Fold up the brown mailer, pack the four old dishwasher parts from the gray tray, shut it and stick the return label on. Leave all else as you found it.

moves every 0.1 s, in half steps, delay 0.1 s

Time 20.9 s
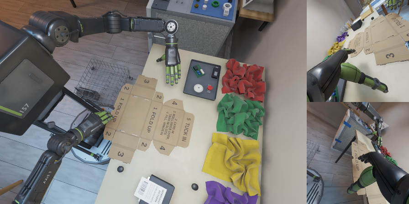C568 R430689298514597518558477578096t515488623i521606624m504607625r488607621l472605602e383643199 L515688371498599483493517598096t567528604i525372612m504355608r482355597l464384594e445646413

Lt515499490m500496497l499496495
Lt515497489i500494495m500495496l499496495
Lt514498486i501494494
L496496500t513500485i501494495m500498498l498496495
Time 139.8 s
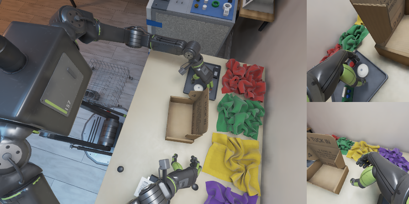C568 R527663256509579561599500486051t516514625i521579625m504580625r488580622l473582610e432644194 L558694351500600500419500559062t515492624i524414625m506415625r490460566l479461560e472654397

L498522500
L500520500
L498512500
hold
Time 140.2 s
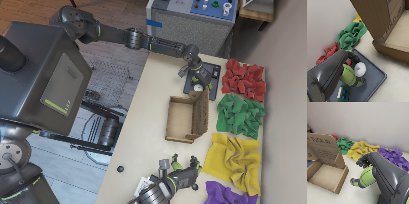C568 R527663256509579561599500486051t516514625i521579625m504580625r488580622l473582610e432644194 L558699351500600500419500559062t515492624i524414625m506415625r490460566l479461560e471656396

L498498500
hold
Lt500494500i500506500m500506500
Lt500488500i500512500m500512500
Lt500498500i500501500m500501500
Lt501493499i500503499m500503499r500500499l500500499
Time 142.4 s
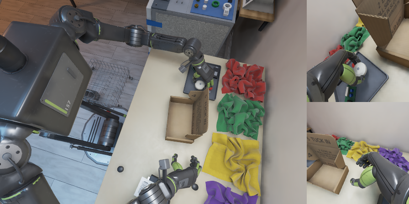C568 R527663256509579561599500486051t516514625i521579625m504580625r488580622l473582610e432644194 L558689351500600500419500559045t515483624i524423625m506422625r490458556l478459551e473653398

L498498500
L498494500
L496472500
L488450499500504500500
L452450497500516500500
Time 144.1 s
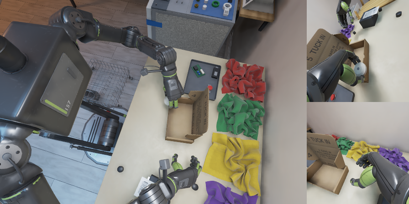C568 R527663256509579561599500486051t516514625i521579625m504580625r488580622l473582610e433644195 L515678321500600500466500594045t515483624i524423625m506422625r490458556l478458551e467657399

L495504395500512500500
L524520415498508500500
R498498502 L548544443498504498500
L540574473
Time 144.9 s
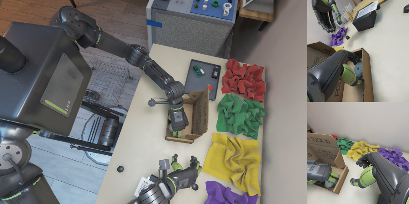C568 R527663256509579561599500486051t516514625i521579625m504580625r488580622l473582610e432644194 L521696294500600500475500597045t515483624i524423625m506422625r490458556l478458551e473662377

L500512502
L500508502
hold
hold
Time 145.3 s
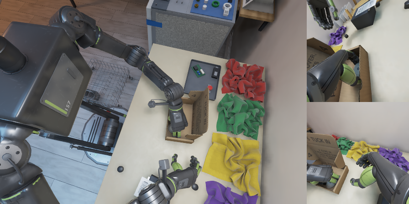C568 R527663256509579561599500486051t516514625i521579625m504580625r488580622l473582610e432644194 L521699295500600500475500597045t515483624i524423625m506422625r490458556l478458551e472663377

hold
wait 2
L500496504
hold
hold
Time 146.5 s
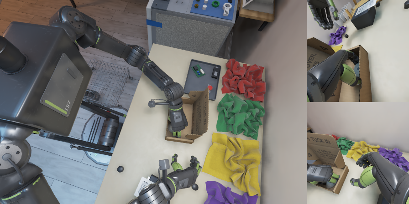C568 R527663256509579561599500486051t516514625i521579625m504580625r488580622l473582610e432644194 L521699295500600500475500597048t515484624i524422625m506421625r490458556l478458551e472663377

Lm500498500r500500501l500500501
Lt500502500r500500503l500500503
Lr500501503l500501503
Lt500501500r500502506l501502505
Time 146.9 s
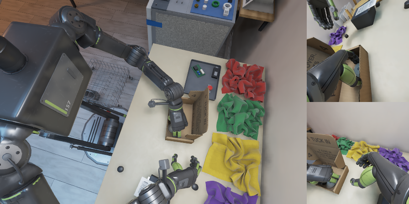C568 R527663256509579561599500486051t516514625i521579625m504580625r488580622l473582610e432644194 L521699295500600500475500597055t515488624i524418625m506418625r490458558l478459553e472663377

Ll500501503
L498484502r500501504l500500503
L498456502i500499500l500500502
L492426505r500500502
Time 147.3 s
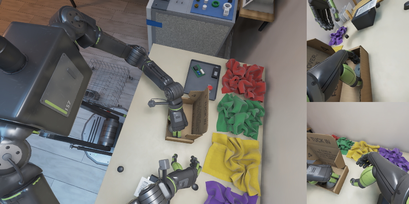C568 R527663256509579561599500486051t516514625i521579625m504580625r488580622l473582610e432644194 L521697295500600500475500597056t515489624i524418625m506418625r490460564l478460557e472663377

L477404513r500500502
L466412536500492500500l501500501
L459444569500480502500e476502557
L471478600500466502500e455510577
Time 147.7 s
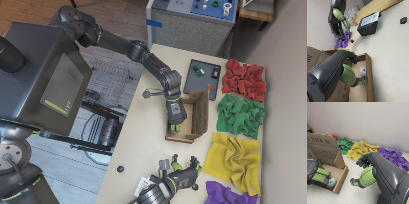C568 R527663256509579561599500486051t516514625i521579625m504580625r488580622l473582610e432644194 L517679300501600500470501595056t515489624i524417625m506418625r490460566l479460559e475659381

L494494616500456502500l500501501e446506587
L512500623500450502500e446498585
L518500621500450502500e445490579
L518500619500450500500e445486573
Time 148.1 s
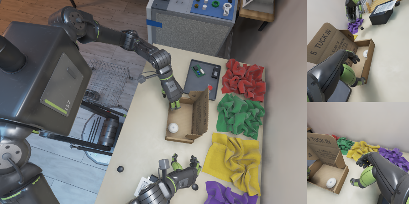C568 R527663256509579561599500486051t516514625i521579625m504580625r488580622l473582610e432644194 L516677325500600499440500580056t515489624i524417625m506418625r490460566l479461560e464660398

L522500618500448500500e448484563
L537500613500442500500
L559500602502438500500
L576502593502434502500
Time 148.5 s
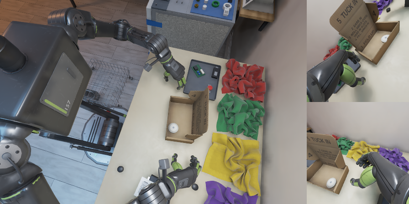C568 R527663256509579561599500486051t516514625i521579625m504580625r488580622l473582610e432644195 L523678350501600499413501549056t515489624i524417625m506418625r490460566l479461560e453657412

L585504586500432500500
L589504584500430500500
L589502584502430500500
L587504584502430500500
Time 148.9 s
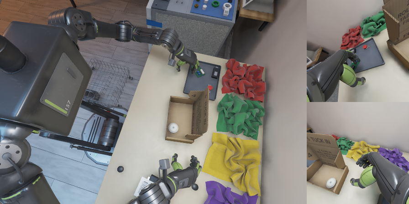C568 R527663256509579561599500486051t516514625i521579625m504580625r488580622l473582610e432644195 L541679369500600499400500500056t515489624i524417625m506418625r490460566l479461560e456657410

L587510582502430498500
L568524565502446498500
L538544535502470500500
L513544509500488500500
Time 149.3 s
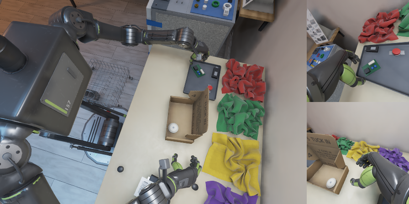C568 R527663256509579561599500486051t516514625i521579625m504580625r488580622l473582610e432644195 L557683385500600500409500457056t515489624i524417625m506418625r490460566l479461560e465657402

L502522500
hold
hold
hold
hold
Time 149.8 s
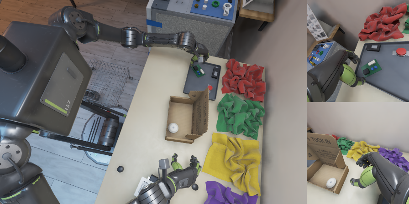C568 R527663256509579561599500486051t516514625i521579625m504580625r488580622l473582610e432644194 L557688386500600500411500455056t515489624i524417625m506418625r490460566l479461560e466658400

L498498498
L498498496
hold
hold
hold
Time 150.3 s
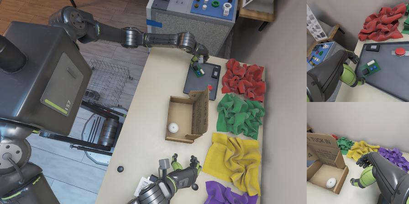C568 R527663256509579561599500486051t516514625i521579625m504580625r488580622l473582610e432644195 L558688385500600500411500455056t515489624i524417625m506418625r490460566l479461560e466658400

L498500498t500488500i500512500m500512500
L498504498
L496508496500502500500t500499500i499500500m500501500
L496510496t500495499i499502499m500502499r500500499l500500499
L496510496t500497500i500504500m500503500r500499500l501500500
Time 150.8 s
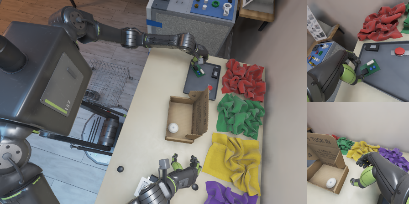C568 R527663256509579561599500486051t516514625i521579625m504580625r488580622l473582610e432644195 L557690385500600500410500456041t515481624i524424625m506425625r490460566l479461560e465659399

L496510498500502498500i500504500r500499500
L496510498t500501500i500499500m500500501
L496510498t500493499i500503500m500503499r500500499l500500499
L496516498t500501500i500499500m500501500r500501500l499500500
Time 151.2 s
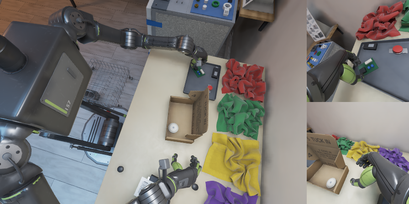C568 R527663256509579561599500486051t516514625i521579625m504580625r488580622l473582610e432644195 L557692384500600500410500457034t515477624i523428625m506429625r490459566l479461560e464660399

L498522498t500495499i500503500m500504499r500500499l500500499
L498524500t500502500i500501500m500499500r500500501l500500501
L498520500
L498512500t500502501
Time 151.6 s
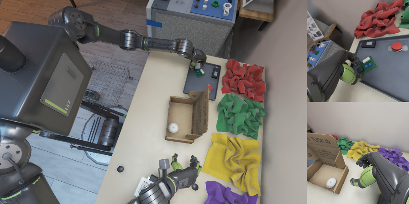C568 R527663256509579561599500486051t516514625i521579625m504580625r488580622l473582610e432644195 L557697384500600500410500457028t515474624i524430625m506432625r490460566l479461559e463661399

hold
hold
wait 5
L498496502
hold
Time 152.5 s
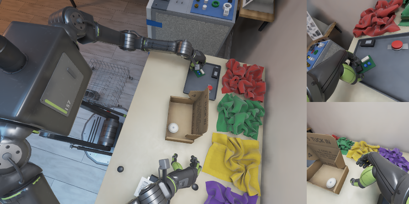C568 R527663256509579561599500486051t516514625i521579625m504580625r488580622l473582610e432644195 L557699384500600500410500457031t515476624i524430625m506430625r490460567l479461560e463661398

hold
hold
Lt500488500i500511500m500511500
hold
Lt500497500i500503500m500502500
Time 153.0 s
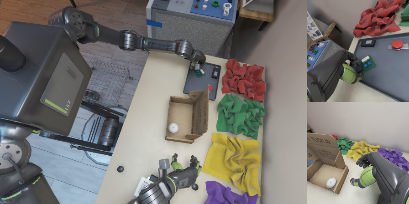C568 R527663256509579561599500486051t516514625i521579625m504580625r488580622l473582610e432644195 L557698384500600500410500457019t515470625i524436626m507436625r490460567l479461560e463661398

Lt501494498i499501499m500501499r500500499l500500499
Lt501487496i499505498m499504498r500500497l501500497
Lt502483494i499508497m499507497
Lr500500497l501499497
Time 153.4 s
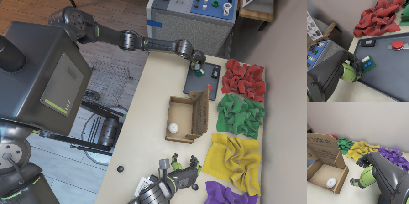C568 R527663256509579561599500486051t516514625i521579625m504580625r488580622l473582610e432644195 L557698384500600500410500457016t515468624i524437625m506437625r490460564l479461558e463661398

Lt502484495i499509497m500508497r500500497l501500497
Lr500500497l500500498
Lr500500497l500500498
L498492500t501484495r500500497l500500498
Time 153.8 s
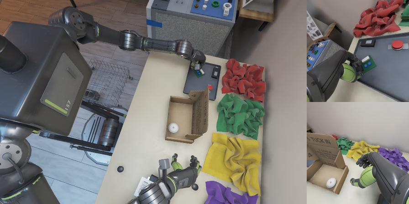C568 R527663256509579561599500486051t516514625i521579625m504580625r488580622l473582610e432644195 L557699384500600500410500457015t515467624i524437625m506437625r491460560l479461555e463661398

L498482500
L498468500r500499498l500499498
L498458500
L498456500
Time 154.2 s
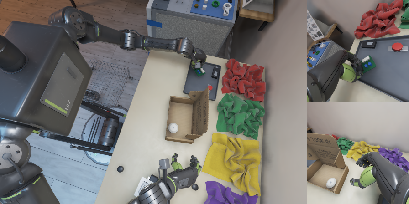C568 R527663256509579561599500486051t516514625i521579625m504580625r488580622l473582610e432644195 L557693384500600500410500457015t515467624i524437625m506437625r491459558l479460552e464660399

L498464500r499499499l500499499
L498476500
hold
Lr500499499l500499499
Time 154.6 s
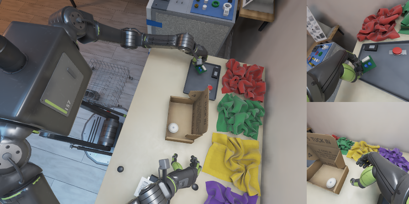C568 R527663256509579561599500486051t516514625i521579625m504580625r488580622l473582610e432644195 L557688384500600500410500457015t515467624i524437625m506437625r490458557l478459551e465659399

hold
hold
L498472500
L490448493500502500500
L464448468500506500500
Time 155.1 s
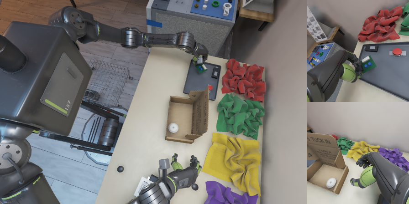C568 R527663256509579561599500486051t516514625i521579625m504580625r488580622l473582610e432644195 L557684384501600500410500457015t515467624i524437625m506437625r490458556l478458551e465658400

L436466442500510502500e484508507
L419482427502514500500
L415490422500514500500
L415496422500514502500
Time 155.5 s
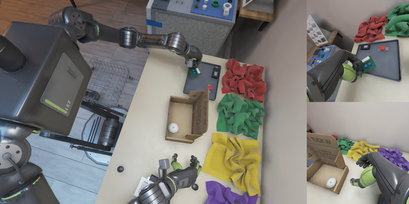C568 R527663256509579561599500486051t516514625i521579625m504580625r488580622l473582610e432644194 L543678371501600501407501464015t515467624i524437625m506437625r490458556l478458551e463660401

L417498420500514502500
L417498420500514500500
L419498419500514502500
L434498411500514502500
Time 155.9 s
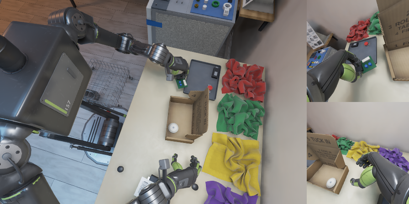C568 R527663256509579561599500486051t516514625i521579625m504580625r488580622l473582610e432644195 L526677354501600501403501474015t515467624i524437625m506437625r490458556l478458551e457665398

L450498401498512502500
L467498394498510500500e527512430
L479496390500508500500
L483498391500508500500
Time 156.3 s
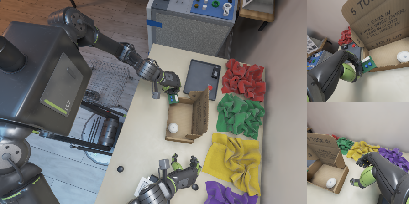C568 R527663256509579561599500486051t516514625i521579625m504580625r488580622l473582610e432644195 L517677332500600500402500482015t515467624i524437625m506437625r490458556l478458551e459669386

L487498393500508500500
L510502402500506500500
L542506415498506500500
L572518441e535476454
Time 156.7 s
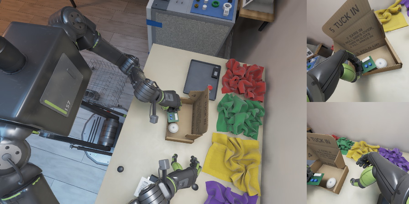C568 R527663256509579561599500486051t516514625i521579625m504580625r488580622l473582610e432644195 L519678307500600501401500487015t515467624i524437625m506437625r490458556l478458551e467668364

L583536463
L561566486
L528588498
L506570502
